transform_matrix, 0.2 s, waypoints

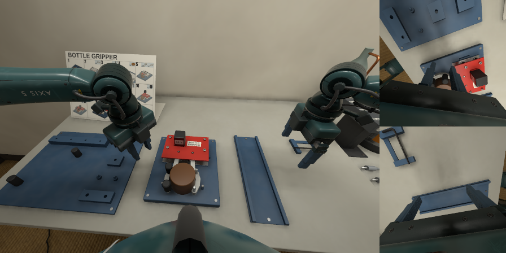R 401 -310 937, 0 0 -100, -100 9 0, 110. L 383 137 943, 6 -2 -100, 80 -59 6, 34. Base. Head 0 42. Camera 113 0 1278, 74 0 -67, 0 -100 0
right matrix: -0.092 -0.996 -0.002 0.401 -0.996 0.092 0.001 -0.310 -0.001 0.002 -1.000 0.937; gripper: 0.110
left matrix: 0.592 0.804 0.058 0.383 0.806 -0.592 -0.018 0.137 0.020 0.057 -0.998 0.943; gripper: 0.034
base: 0.000 0.000 0.000
head: 0.001 0.733

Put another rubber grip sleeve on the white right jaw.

left matrix: 0.556 0.829 0.066 0.400 0.831 -0.556 -0.017 0.192 0.023 0.065 -0.998 0.936
base: 0.000 0.000 -0.001
head: -0.002 0.733
